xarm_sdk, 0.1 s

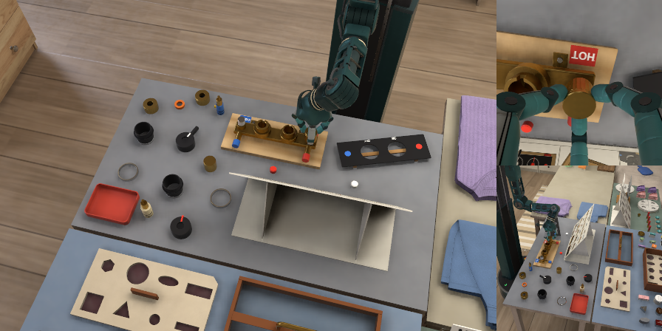R 344 -26 71, 0 0 -100, 20 98 0, 30, tips 0 -24 153, 20 12 152, -19 11 152. Base. Camera 1197 227 1321, -46 -25 -85, -43 90 -3
arm.set_servo_cartesian([344.1, -25.8, 71.0, -179.8, -0.1, 168.2])
arm.set_gripper_position(170)
arm.move_thumb(0.0, -23.8, 152.5)
arm.move_index(20.4, 11.8, 152.0)
arm.move_middle(-19.0, 11.0, 151.8)
base.move(0.0, 0.0, 0.0)

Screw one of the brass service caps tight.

arm.set_servo_cartesian([343.3, -25.2, 71.0, -179.8, -0.1, 168.2])
arm.set_gripper_position(84)
arm.move_thumb(0.0, -9.2, 146.5)
arm.move_index(6.2, 3.5, 145.5)
arm.move_middle(-5.0, 1.0, 143.7)
